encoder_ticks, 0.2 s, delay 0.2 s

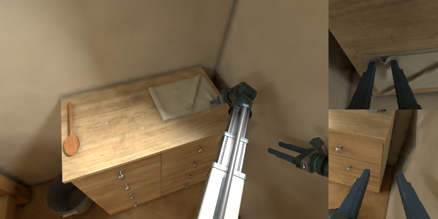R joints -3 7 7 43 -61 117, 570 3 944, 44 63 -64, 81 -58 -1, 48. L joints 2 92 102 -25 -66 48, 738 290 899, 39 40 -83, -71 70 0, 28. Torso joints 608. Camera 68 258 1624, 56 26 -79, 44 -90 1
2011,7,7,2541,1350,3384,48,2075,92,102,1767,1300,2599,28,608

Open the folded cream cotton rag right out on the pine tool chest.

2012,7,7,2542,1350,3384,48,2075,92,102,1763,1302,2600,9,608
